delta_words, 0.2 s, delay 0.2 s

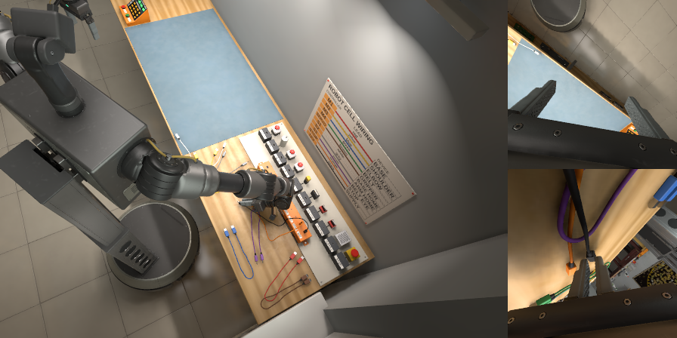R 105 1336 490, -79 60 12, -44 -43 -79, 11. L -547 848 981, 0 100 0, -81 0 59, 110. Base. Camera 1360, 10 89 44, 99 -11 0

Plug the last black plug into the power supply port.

R right 5 up 59 near 4 tipright 1 close 11 L right 0 B500500500
